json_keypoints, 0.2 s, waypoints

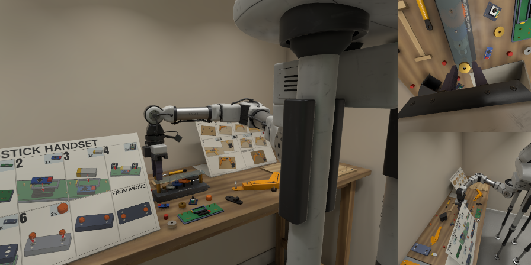R 677 215 93, 0 0 -100, -100 -1 0, 34. Base. Camera -88 438 379, 87 -46 -17, -47 -88 -3
{"arm": {"points": [676.5, 214.6, 212.6, 703.6, 215.3, 92.7, 649.9, 214.5, 92.5]}, "base": [0.0, 0.0, 0.000]}

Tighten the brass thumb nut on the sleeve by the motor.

{"arm": {"points": [676.6, 214.4, 212.7, 706.1, 220.6, 92.8, 647.6, 208.9, 92.7]}, "base": [0.0, -0.1, 0.000]}
